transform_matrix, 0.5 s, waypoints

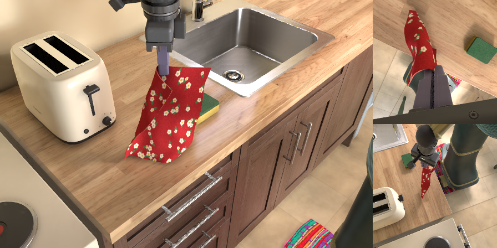R 221 -518 1162, -5 -4 -100, -73 -68 6, 2. Camera 650 -20 1585, -53 -53 -66, -71 70 1
matrix: 0.677 -0.735 -0.046 0.221 -0.736 -0.676 -0.036 -0.518 -0.005 0.058 -0.998 1.162; gripper: 0.002

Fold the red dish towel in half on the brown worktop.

matrix: 0.112 -0.994 -0.009 0.194 -0.994 -0.113 0.001 -0.529 -0.002 0.009 -1.000 1.179; gripper: 0.000
